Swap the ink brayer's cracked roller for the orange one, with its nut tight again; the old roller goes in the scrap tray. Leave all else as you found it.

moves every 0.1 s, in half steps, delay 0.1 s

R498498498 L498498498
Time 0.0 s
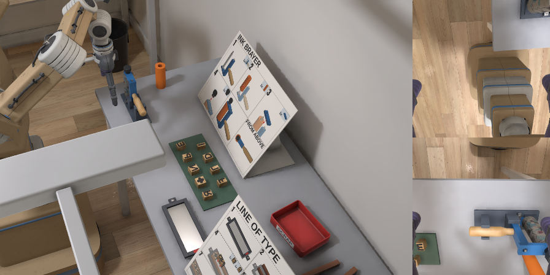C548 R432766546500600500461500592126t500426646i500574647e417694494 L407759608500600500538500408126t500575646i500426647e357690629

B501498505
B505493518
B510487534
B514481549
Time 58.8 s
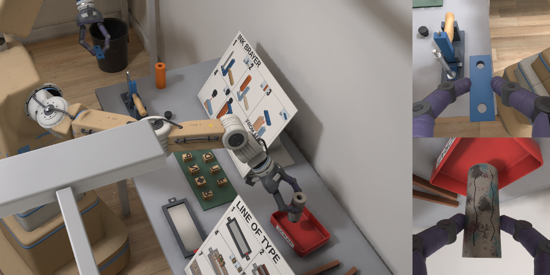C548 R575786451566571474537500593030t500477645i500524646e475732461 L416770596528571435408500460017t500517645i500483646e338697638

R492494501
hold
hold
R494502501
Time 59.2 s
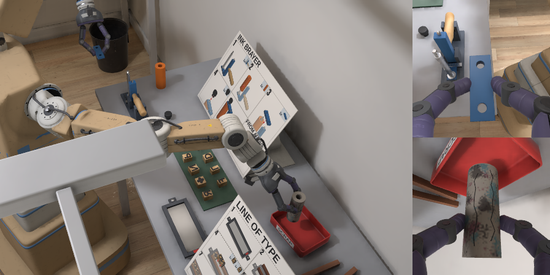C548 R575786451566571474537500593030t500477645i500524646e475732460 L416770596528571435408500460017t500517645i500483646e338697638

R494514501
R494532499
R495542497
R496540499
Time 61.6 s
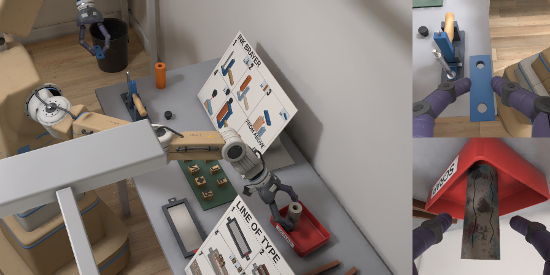C548 R575798451566571474537500593062t500461646i500539646e475737459 L416770596528571435408500460017t500517645i500484646e338697638

R472440511
R461426521498496502500
R451426535497490507500
R446438550494482511500
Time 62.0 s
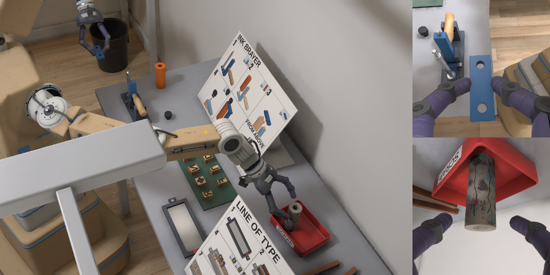C548 R570788453566571475536500593062t500461646i500539646e472734453 L415770596528571435408500460017t500517645i500484646e338697638

R445460565491476518500
R446478575490472522500
R445486581490468522500
R444488583492466522500
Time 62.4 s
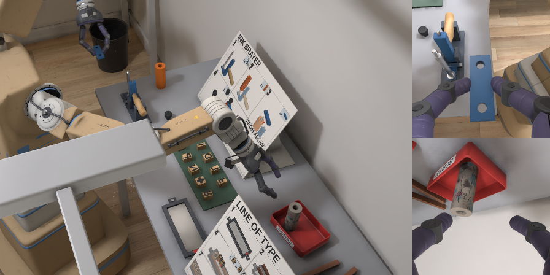C548 R559779466562576481520508598062t500461646i500539646e471730452 L415770596528571435408500460017t500517645i500484646e338697638

R443490579492466522500e505466528
R443492579492466522500e501454528
R444490575494466521500e501454528
R445492577495464519500e501458530
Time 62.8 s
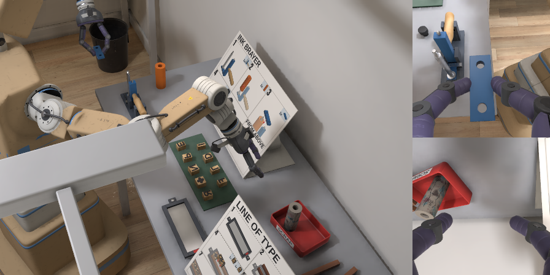C548 R547778484553584490491517598062t500461646i500539646e471722457 L416770597528571435408500460017t500517645i500484646e338697638

R445494579495464519500e502466532
R445494579495464519500e502470534
R443490579497462517500e502470534
R443490577497462517500e502474532
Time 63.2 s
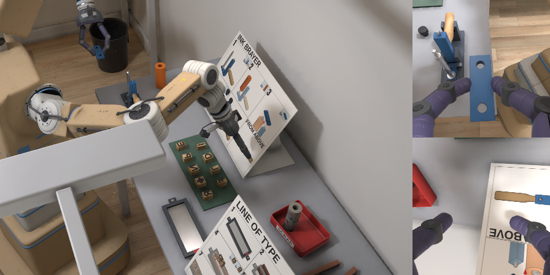C548 R536777500544590499465518592062t500461646i500539646e471716462 L416770596528571435408500460017t500517645i500484646e338698638

R441490578499462514500e504476534
R441494582499460514500e500472536
R443498581500462514500e499476539
R445498581500460514500e501482540
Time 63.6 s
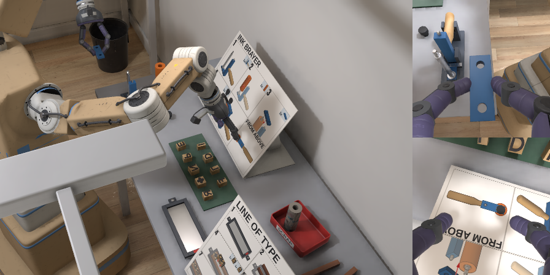C548 R525776517534594508440515579062t500461646i500539646e471711469 L415770596528571435408500460017t500517645i500484646e338698638

R447496577502462512500e504488536
R447496577504460511500e504490536
R449496578506462509500
R449498578506462509500
